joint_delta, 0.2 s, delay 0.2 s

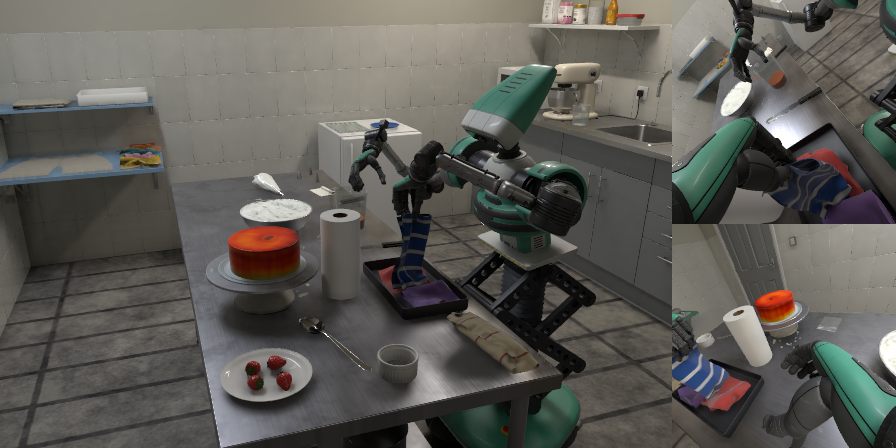R joints 20 58 23 125 100 -78 44, 430 -224 1068, -9 76 -64, 99 12 1, 66, tips 15 6 124, 21 88 125, 4 87 125, -12 88 122, -28 89 109. L joints 117 54 -83 107 125 -75 -34, 437 93 1059, 0 0 -100, 0 100 0, 0, tips 15 -39 125, 24 -50 126, 4 -48 125, -12 -47 122, -28 -49 109. Torso joints 188. Base. Camera 1143 1488 1594, -30 -89 -34, -94 33 -1

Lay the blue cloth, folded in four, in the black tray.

R500500500500500500500499t500499500i500500500r500500500l500500500 L487477494509479528519500t502476491i496514494m501505497r500500500l500500500 B500500500
